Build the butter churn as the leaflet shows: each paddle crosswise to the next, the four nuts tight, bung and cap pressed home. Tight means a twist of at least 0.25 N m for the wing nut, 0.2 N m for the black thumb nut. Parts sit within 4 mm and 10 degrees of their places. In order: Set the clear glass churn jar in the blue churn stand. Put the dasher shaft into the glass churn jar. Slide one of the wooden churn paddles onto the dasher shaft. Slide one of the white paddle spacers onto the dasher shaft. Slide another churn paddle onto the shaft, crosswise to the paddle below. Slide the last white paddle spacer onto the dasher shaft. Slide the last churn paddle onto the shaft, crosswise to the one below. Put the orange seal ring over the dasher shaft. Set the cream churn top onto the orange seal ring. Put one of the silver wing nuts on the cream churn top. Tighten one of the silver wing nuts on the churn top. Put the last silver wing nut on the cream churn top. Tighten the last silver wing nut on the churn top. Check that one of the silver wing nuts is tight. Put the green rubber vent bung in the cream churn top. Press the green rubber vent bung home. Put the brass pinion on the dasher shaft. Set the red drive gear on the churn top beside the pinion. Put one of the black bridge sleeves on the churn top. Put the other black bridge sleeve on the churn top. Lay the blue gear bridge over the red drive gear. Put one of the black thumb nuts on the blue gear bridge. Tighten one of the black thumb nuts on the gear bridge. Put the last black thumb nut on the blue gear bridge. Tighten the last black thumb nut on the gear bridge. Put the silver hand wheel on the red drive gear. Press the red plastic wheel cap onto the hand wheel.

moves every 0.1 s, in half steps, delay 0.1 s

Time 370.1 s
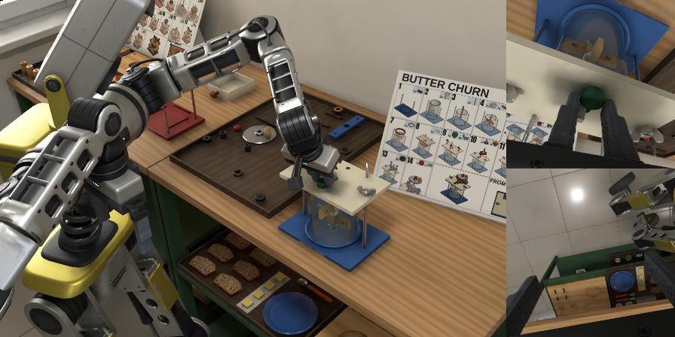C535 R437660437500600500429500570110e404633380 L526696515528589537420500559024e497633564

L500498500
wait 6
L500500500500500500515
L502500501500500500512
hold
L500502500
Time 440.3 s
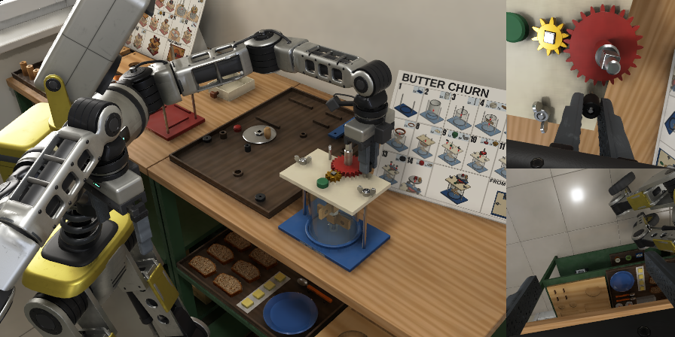C535 R437660437500600500429500570110e404633379 L550693519501600500572500569017e498643570

L500512500
L500510500
L500508500
L502510501
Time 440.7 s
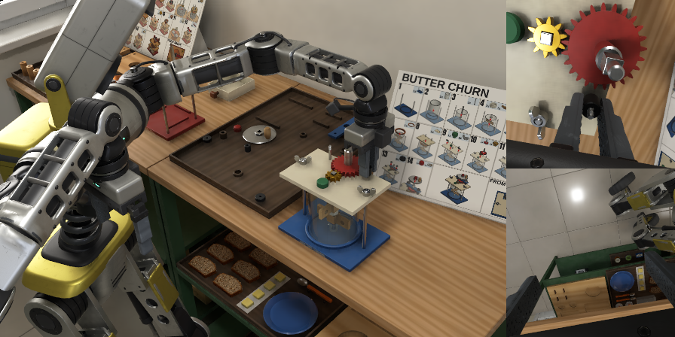C535 R437660437500600500429500570110e404633379 L550696519501600500572500569017e499644570

L500510500
L500510500
L500512500
L500510500
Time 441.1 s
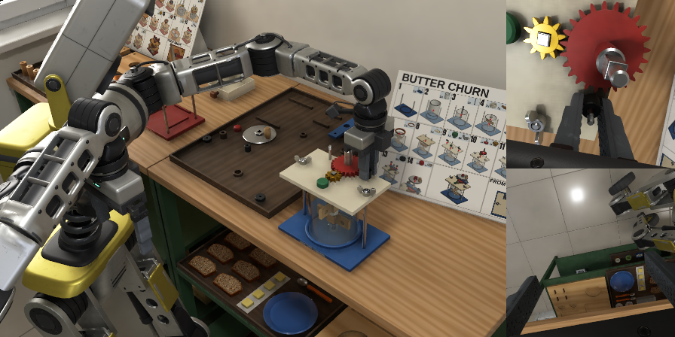C535 R437660437500600500429500570110e404633379 L550697519501600500572499569017e499645570

L500500500
hold
hold
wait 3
L500500500500500500515
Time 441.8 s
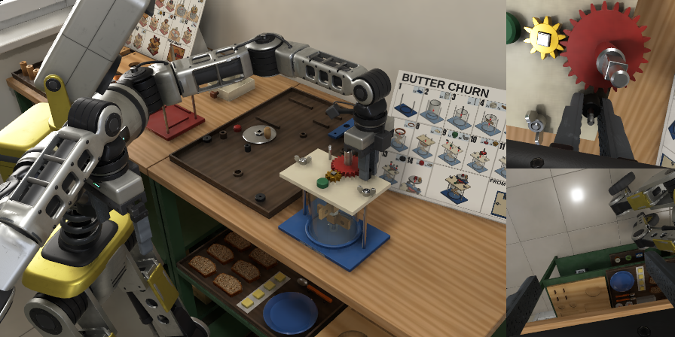C535 R437660437500600500429500570110e404633379 L550697519501600500572500569017e499645570

L500500500500500500511
hold
hold
hold
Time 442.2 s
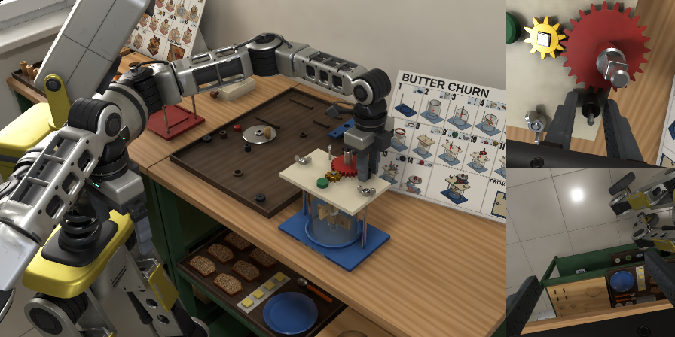C535 R437660437500600500429500570110e404633379 L550697519501600500572500569028e499645570

hold
L500482500
L501462503500500500504
L505450515
L512452530
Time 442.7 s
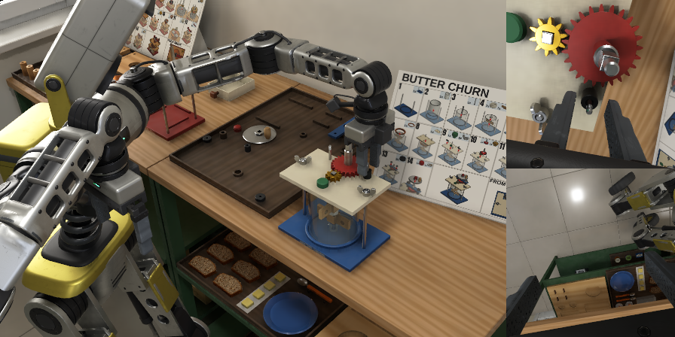C535 R437660437500600500429500570110e404633379 L550690520501600500572500569032e498642570

L518468549
L518484562
L499496568500498500500
L475504568500496500500
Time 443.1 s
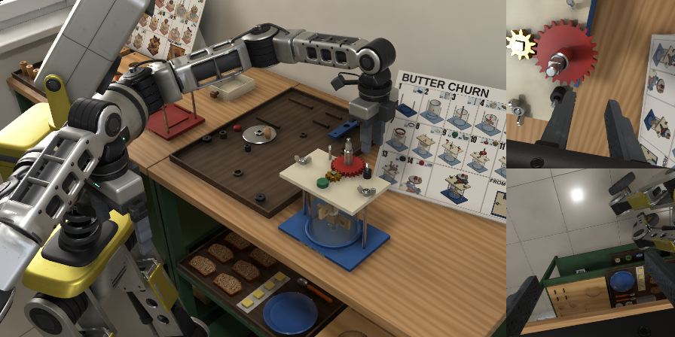C535 R437660437500600500429500570110e404633379 L553686533500600500572500570032e496642577

L461508567500494500500e468502576
L456508567499492502500
L452508568499492502500
L449510569499494502500
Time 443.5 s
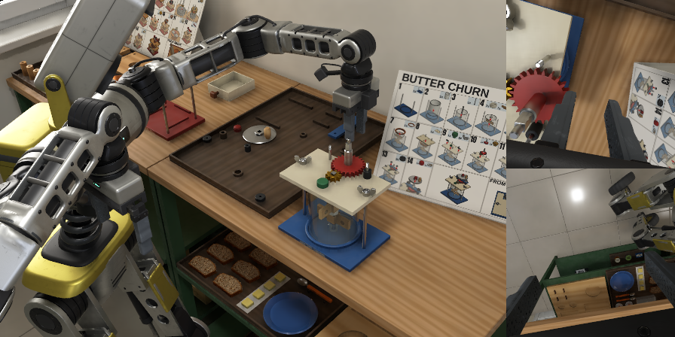C535 R437660437500600500429500570110e404633379 L543688548500600499568500573032e488643594

L448514568499494502500
L448518566502492501500
L445522563502492501500
L442526560499492502500
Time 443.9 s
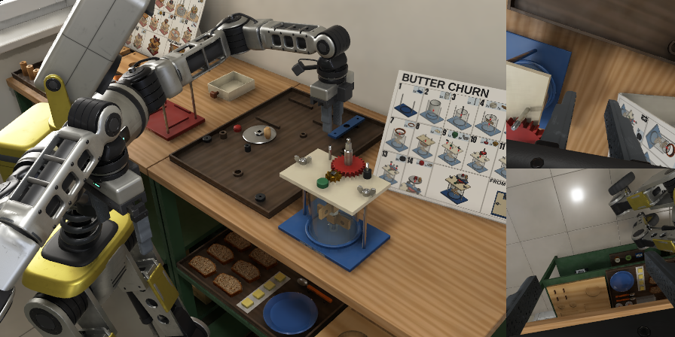C535 R437660437500600500429500570110e404633379 L531692563500600500564500577032e476648608

L440528559499492502500
L441530557502492501500
L442530555502492501500
L444530554499492502500
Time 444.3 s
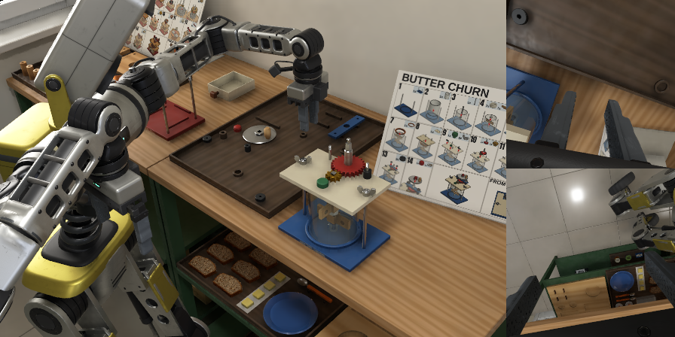C535 R437660437500600500429500570110e404633379 L518698576500600500559500581032e461653619

L443532556499492502500
L442534555500492500500
L438538554500492500500e417526523
L438540554500492500500
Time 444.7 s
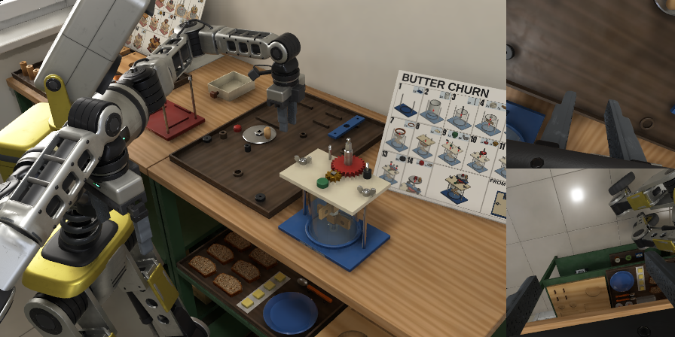C535 R437660437500600500429500570110e404633380 L505706588500600500554500584032e444657626

L438536554499492502500
L440532553501494503500e421518505
L442532553500494500500
L444536554500494500500
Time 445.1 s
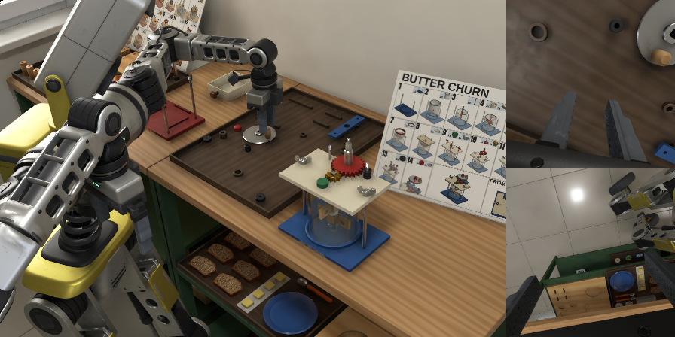C535 R437660437500600500429500570110e404633379 L492714600500600499549501587032e425662627

L445538552502494501500
L453536547500494500500e438510490
L464536536500494500500
L476536525
